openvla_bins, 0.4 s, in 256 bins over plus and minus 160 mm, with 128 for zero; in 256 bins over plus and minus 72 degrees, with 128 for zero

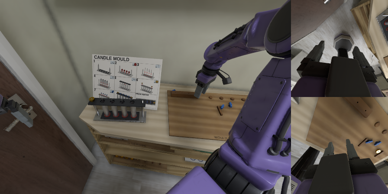R 284 -21 631, -1 73 68, 78 -42 46, 42. L -412 99 362, 0 73 69, 83 -39 41, 94. Base. Head -34 43. Camera 1426, 0 -73 -69

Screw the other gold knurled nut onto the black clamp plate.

202 136 140 127 111 112 121 128 128 128 128 128 128 255 128 128 128 128 128
